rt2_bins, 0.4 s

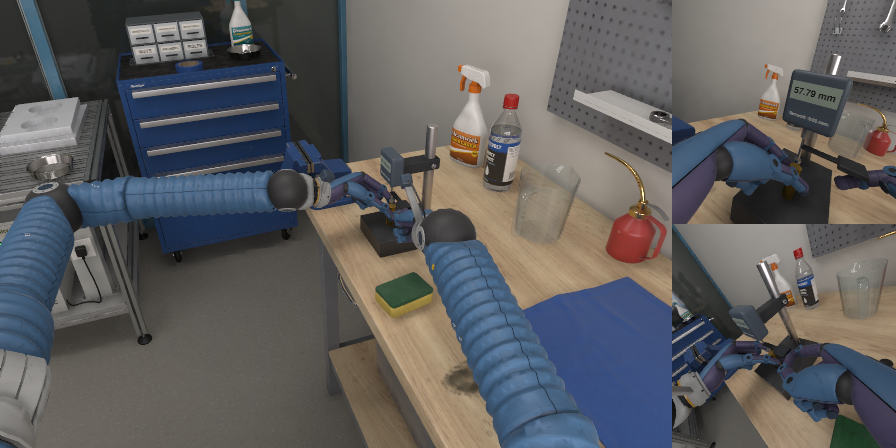R 674 499 108, -49 74 -47, 87 43 -23, 0, tips 35 90 107, 29 119 142, 5 30 68, -9 29 62. L 740 603 75, 71 -49 -50, -64 -74 -18, 8, tips 17 -22 145, 15 -53 142, 6 -37 67, -9 -36 58. Camera 344 -250 655, 25 80 -55, 95 -32 -3

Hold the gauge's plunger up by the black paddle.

0 128 128 128 128 128 128 255 128 128 128 128 128 128 128 128 128 128 128 128 129 128 129 128 128 128 255 128 128 128 128 128 128 128 128 128 128 128 128
